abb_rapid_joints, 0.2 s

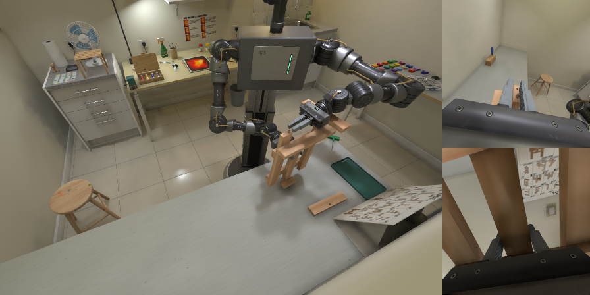R joints 27 8 -89 101 53 -23 13, 480 115 251, 83 56 1, -56 83 0, 48. L joints 78 46 -78 127 -24 -21 -89, 533 41 466, 48 -83 -28, -87 -50 0, 14. Torso joints 884. Base. Camera 1135 -186 975, -69 -6 -73, -7 100 -2
T_ROB_R: MoveAbsJ [26.8,7.6,-89.0,100.9,53.2,-23.4,13.0], vmax, fine, tool0;
T_ROB_R: g_MoveTo 47.7;
T_ROB_L: MoveAbsJ [78.0,45.5,-77.7,126.5,-23.8,-20.8,-88.8], vmax, fine, tool0;
T_ROB_L: g_MoveTo 14.1;
Set_torso [884.0];
Set_base [0.0,0.0,0.0];

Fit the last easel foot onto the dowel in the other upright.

T_ROB_R: MoveAbsJ [26.7,7.7,-89.1,100.6,53.0,-23.6,13.2], vmax, fine, tool0;
T_ROB_R: g_MoveTo 37.8;
T_ROB_L: MoveAbsJ [82.1,46.3,-77.2,125.4,-28.0,-17.5,-84.3], vmax, fine, tool0;
T_ROB_L: g_MoveTo 52.0;
